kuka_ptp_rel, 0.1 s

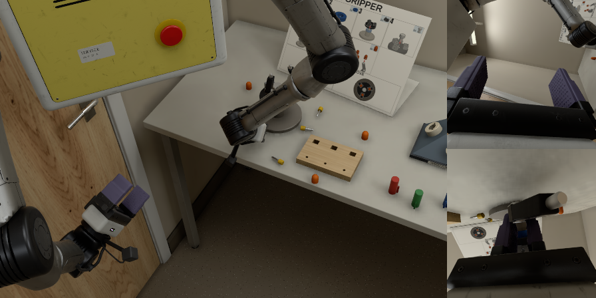R joints 3 34 -75 80 -29 -71 -46, 257 -302 54, 53 -47 -71, 68 73 3, 17. L joints -57 1 -4 92 123 -91 105, -28 69 290, 38 -84 37, 37 -23 -90, 94. Torso joints 684. Base. Camera -724 17 1100, 66 -15 -73, -31 -95 -9

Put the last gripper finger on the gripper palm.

R: PTP_REL {A1 -1.04, A2 -0.17, A3 3.29, A4 2.75, A5 1.48, A6 -2.29, A7 4.29}
R: GRIP(0.0)
L: PTP_REL {A1 -0.05, A2 -0.04, A3 -0.04, A4 -0.02, A5 -0.03, A6 -0.01, A7 -0.05}
